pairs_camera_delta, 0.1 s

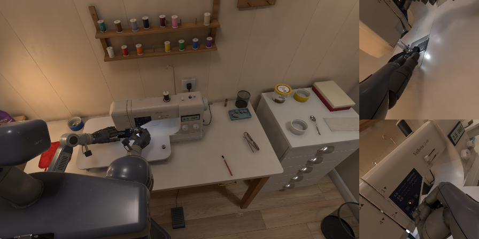R -222 48 1059, -46 -49 74, 88 -38 29, 0, tips 21 44 80, 18 48 125, 6 43 74, -10 40 66, -22 38 60. L -398 143 1140, 13 51 85, -75 61 -25, 29, tips 56 -104 74, 27 -143 97, 5 -153 102, -18 -145 98, -40 -123 85. Base. Camera 1749, -4 -64 -77

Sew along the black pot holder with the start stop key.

R: position x=+0 y=+0 z=+0 thumb thumb_x=+0 thumb_y=+0 thumb_z=+0 index index_x=+0 index_y=+0 index_z=+0 middle middle_x=+0 middle_y=+0 middle_z=+0 ring ring_x=+0 ring_y=+0 ring_z=+0 little little_x=+0 little_y=+0 little_z=+0 | L: position x=+0 y=+0 z=+2 rotation rx=-0.5 ry=-0.4 rz=+0.3 grip=-2 thumb thumb_x=+0 thumb_y=+0 thumb_z=+0 index index_x=+0 index_y=+1 index_z=+1 middle middle_x=+0 middle_y=+2 middle_z=+2 ring ring_x=+0 ring_y=+0 ring_z=+0 little little_x=+0 little_y=+0 little_z=+0 | base forward=+0 left=+0 turn_left=+0.0
